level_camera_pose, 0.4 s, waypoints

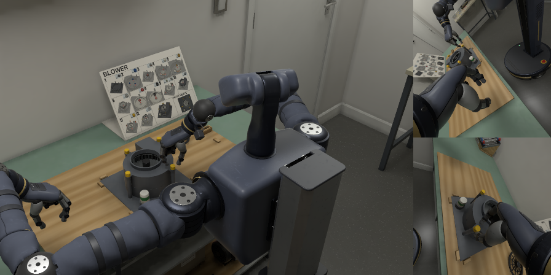R -96 908 1164, 0 100 0, -100 0 -5, 13, tips 15 28 124, 16 66 125, 7 45 63, -10 42 56, -22 42 51. L -402 864 841, 0 100 0, -81 0 -59, 40, tips 15 -19 124, 24 -74 125, 6 -75 125, -10 -41 66, -22 -39 60. Base. Camera 1050, 1 57 82, 100 -2 0
R476727541500600500400500495013t500500500i500500500m500500500r500500500l500500500 L400716460500600500419500441040t500500500i500500500m500500500r500500500l500500500 B500500500

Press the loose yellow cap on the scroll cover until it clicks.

R476726541500600500400500495014t500499500i499502500m500497509r500498508l500498506 Li501500500m499500500r500500499
